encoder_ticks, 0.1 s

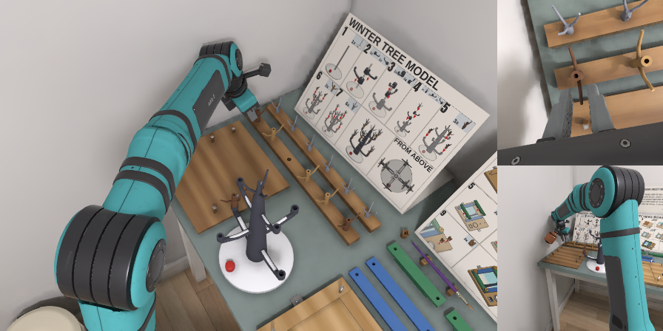R joints 13 15 94 -17 59 -126, 811 -235 54, 17 -30 -94, -86 -50 0, 20. Base. Camera 16 -215 925, 58 -1 -81, -2 -100 0
2200,2214,3113,1854,2716,612,20,0,0,2048

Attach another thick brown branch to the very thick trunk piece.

2202,2219,3122,1852,2701,613,20,0,0,2048
